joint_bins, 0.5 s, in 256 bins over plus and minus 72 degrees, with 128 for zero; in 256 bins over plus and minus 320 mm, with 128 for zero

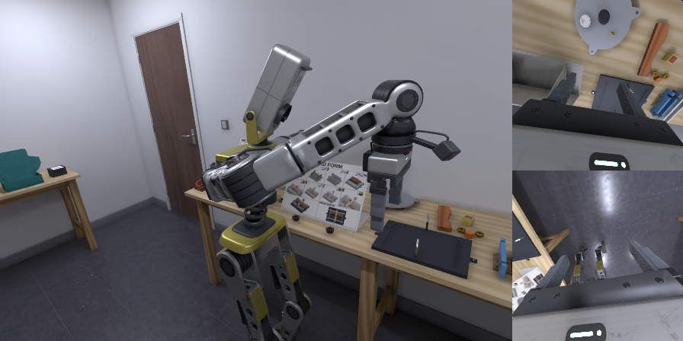R joints 111 31 -80 70 -79 116 -137, 499 -199 437, 0 0 -100, 0 -100 0, 110. L joints 85 93 -70 77 -93 105 -107, 316 617 292, 0 0 -100, 100 -2 0, 75. Torso joints 465. Base. Camera 613 -703 699, -62 71 -33, 77 63 -9

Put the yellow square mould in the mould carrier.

128 128 128 128 128 128 128 255 128 128 128 128 128 128 128 174 128 184 128 128
